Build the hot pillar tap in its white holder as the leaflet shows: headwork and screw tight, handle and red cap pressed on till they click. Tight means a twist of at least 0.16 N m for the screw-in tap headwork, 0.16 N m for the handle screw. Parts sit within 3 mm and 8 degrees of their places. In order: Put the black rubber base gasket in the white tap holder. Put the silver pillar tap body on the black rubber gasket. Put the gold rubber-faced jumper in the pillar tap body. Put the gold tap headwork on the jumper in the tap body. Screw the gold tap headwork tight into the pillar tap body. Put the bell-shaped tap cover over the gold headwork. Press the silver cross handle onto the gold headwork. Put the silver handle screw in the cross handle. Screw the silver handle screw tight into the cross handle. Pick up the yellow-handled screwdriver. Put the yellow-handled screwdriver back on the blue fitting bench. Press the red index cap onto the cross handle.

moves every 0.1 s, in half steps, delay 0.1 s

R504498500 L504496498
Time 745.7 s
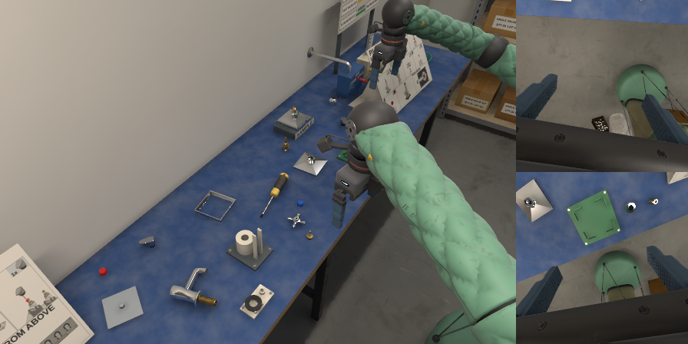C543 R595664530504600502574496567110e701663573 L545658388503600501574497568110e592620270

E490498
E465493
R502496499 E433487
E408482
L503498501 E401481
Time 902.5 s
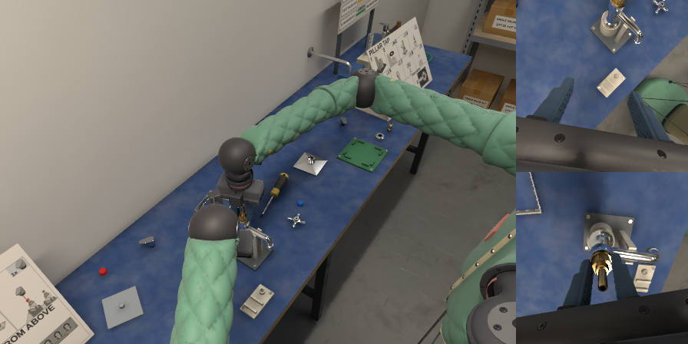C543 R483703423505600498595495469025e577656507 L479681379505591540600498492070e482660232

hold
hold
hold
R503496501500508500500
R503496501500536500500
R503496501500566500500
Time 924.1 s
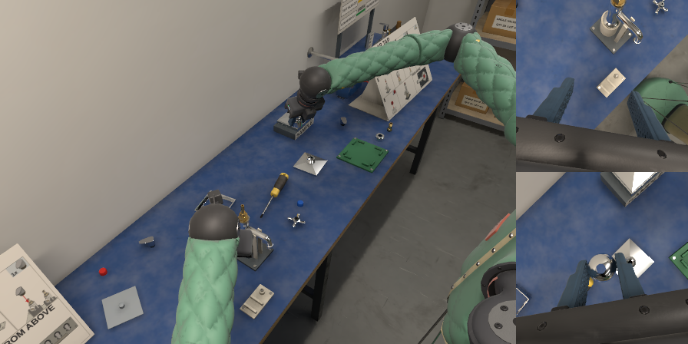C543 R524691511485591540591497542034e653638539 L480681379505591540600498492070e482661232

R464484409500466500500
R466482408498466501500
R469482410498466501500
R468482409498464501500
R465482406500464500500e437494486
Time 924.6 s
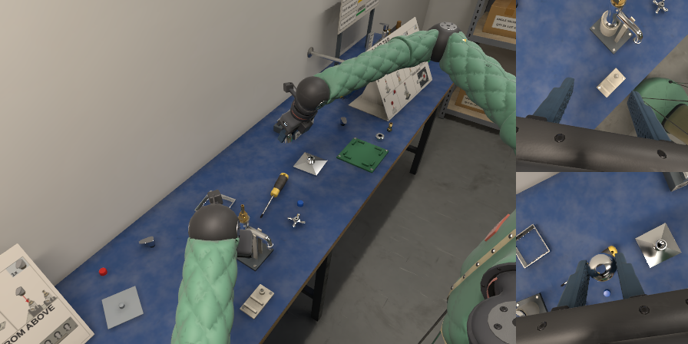C543 R514687487473591533573497568034e640636537 L479681379505591540600498492070e482661232

R464484409501464502500e436490483
R466484412501466502500
R467486411498466501500
R465484406498466501500
R465486406498466501500
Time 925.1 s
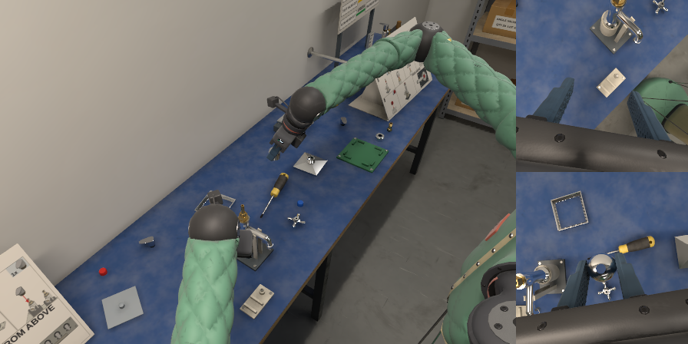C543 R504683463464591523548497588034e624633533 L479681379505591540600498492070e482660232

R466486408500466500500
R463490407500470500500
R459492409498476501500e421496461
R451496410498486501500
R449498418
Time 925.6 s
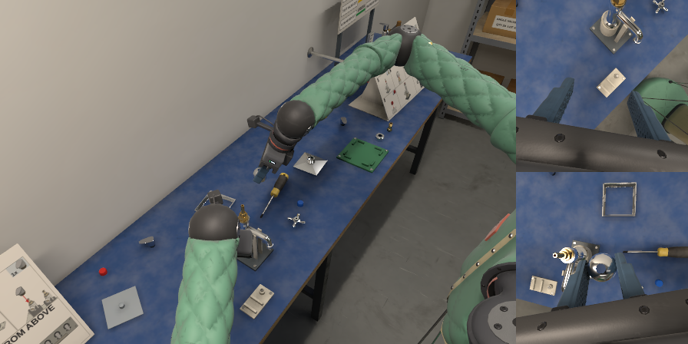C543 R493681439460591512524497597034e606632525 L479681379505591540600498492070e482661232

R452506426
R461512439
R480520463
R496524484
R504516498
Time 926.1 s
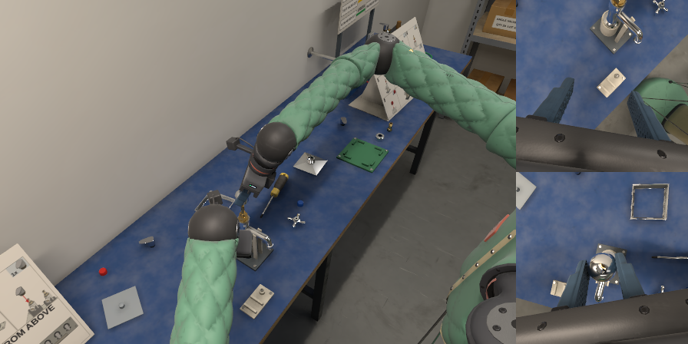C543 R482685423460591512523497597034e588633515 L479681379505591540600498492070e482661232

hold
hold
hold
hold
hold
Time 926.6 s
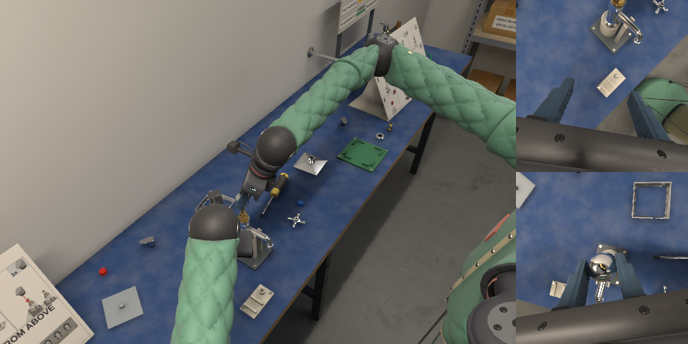C543 R482687423459591512523498597034e587634515 L479681379505591540600498492070e482661232

R505498502
hold
R504498503
hold
hold
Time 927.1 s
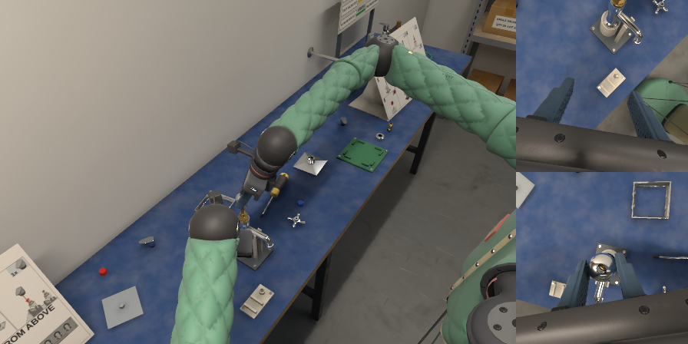C543 R482687423459591512523498597034e588634515 L479681379505591540600498492070e482661232

hold
R504498500
R504502500
R504504498
R502506499
R502504499
hold
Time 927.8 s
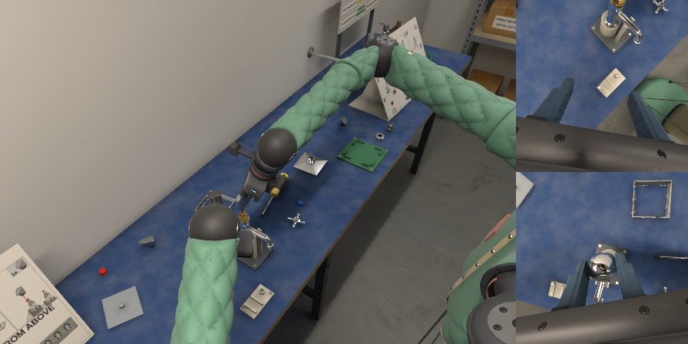C543 R482689423459591512523498597034e588635515 L479681379505591540600498492070e482661232

hold
hold
R504498503
R504500504
R504504503
R503508501
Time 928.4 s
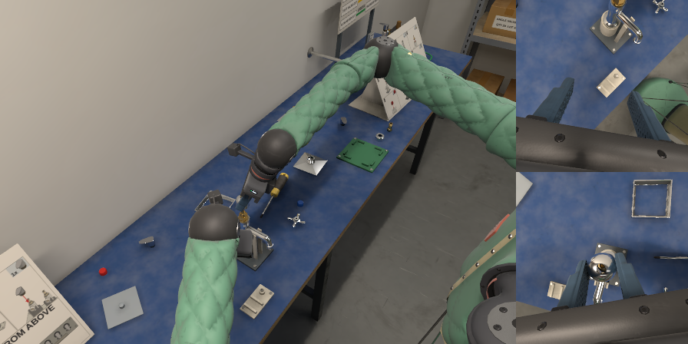C543 R482690424459591512523498597034e588636515 L479681379505591540600498492070e482661232

R503508501
R503508501
R503508501
R503510501
R503508501
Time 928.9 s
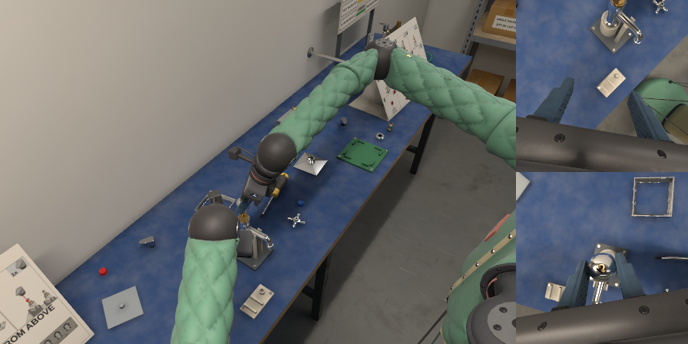C543 R482693424459591512523498597034e588637515 L479681379505591540600498492070e482661232

R503508501
R503506501
R503504501
R502502499
R504502500
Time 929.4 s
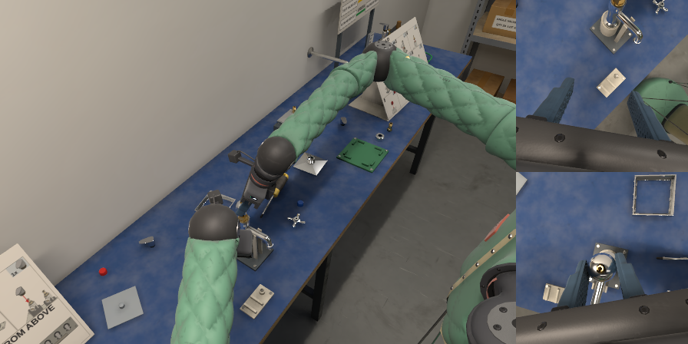C543 R482695424459591512523498597034e588639515 L479681379505591540600498492070e482661232

R504502500
hold
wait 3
R502496499
R502498499
R502500499
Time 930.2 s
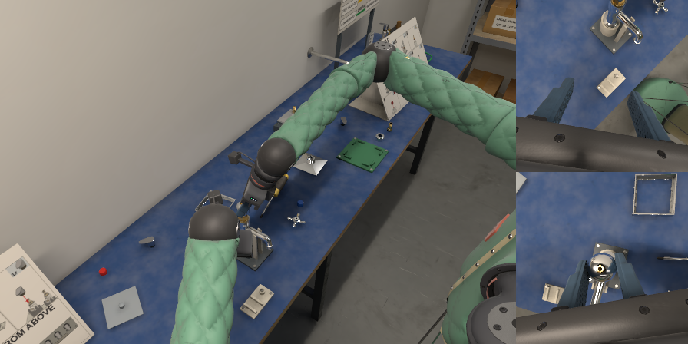C543 R482696424459591512523498597034e588639515 L479681379505591540600498492070e482661232

hold
R502500499
R503500501
R503500501
R504500500
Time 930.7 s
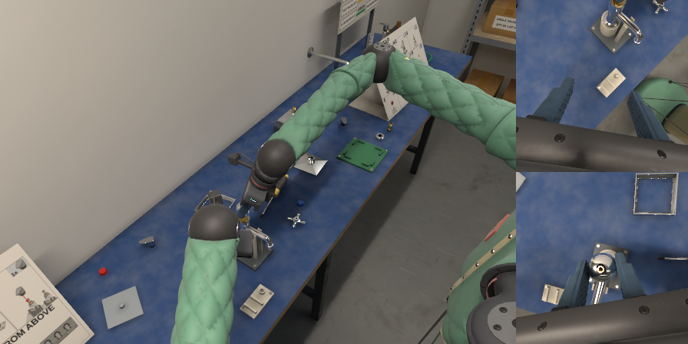C543 R482697424459591512523498597034e587640515 L479681379505591540600498492070e482661232

hold
R504502500
R503504501
R503504501
R504502500
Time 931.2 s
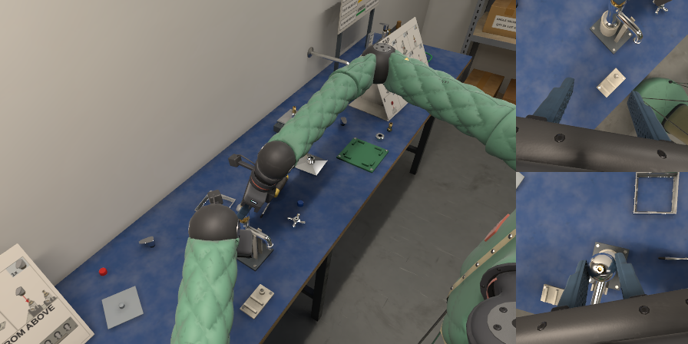C543 R482698424459591512523498597034e587640515 L479681379505591540600498492070e482661232

R504502500
R504504500
R503504501
R503504501
R503504501
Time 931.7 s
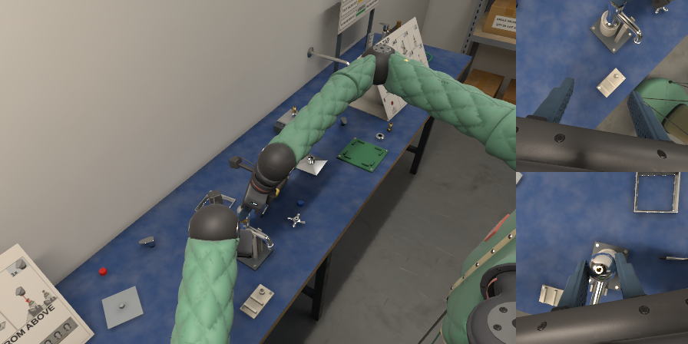C543 R482700424459591512523498597034e587641515 L479681379505591540600498492070e482661232

R502504499
R502504499
R503502501
R503500501
R503500501
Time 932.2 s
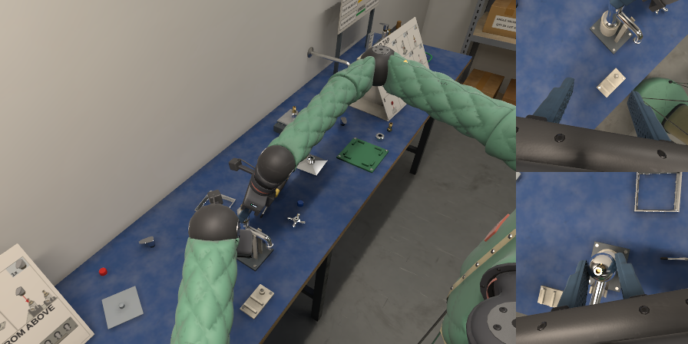C543 R482701424459591512523498597034e587642515 L479681379505591540600498492070e482661232

R503502501
hold
R503500501
R503500501
R503502501
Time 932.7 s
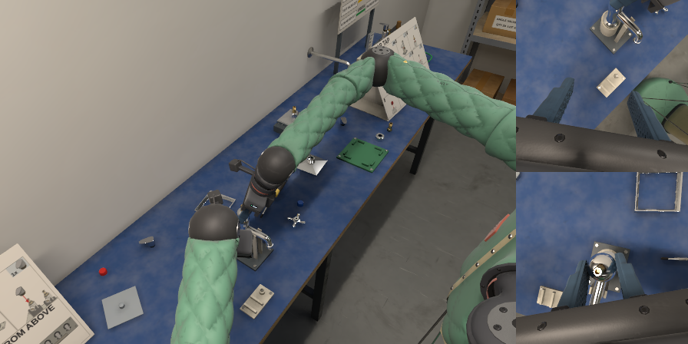C543 R482702424459591512523498597034e587643515 L479681379505591540600498492070e482661232

hold
R504500500
R504502500
hold
R503496501
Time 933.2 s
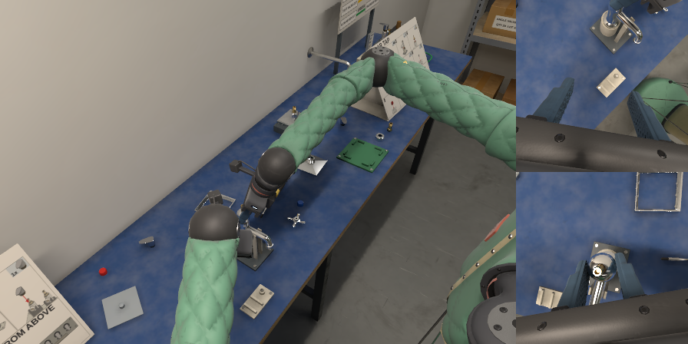C543 R482703424459590512523497597034e587643515 L480681379505591540600498492070e482661232

hold
hold
hold
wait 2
R503496501500500500518
hold
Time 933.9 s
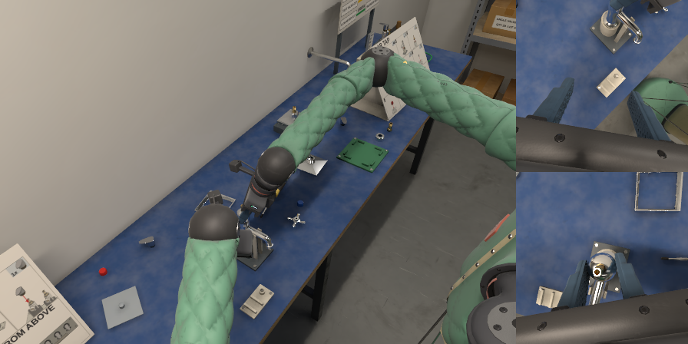C543 R482703424459591512523498597034e587643515 L479681379505591540600498492070e482661232

hold
R504498500
R506494499
R509484500
R513470498
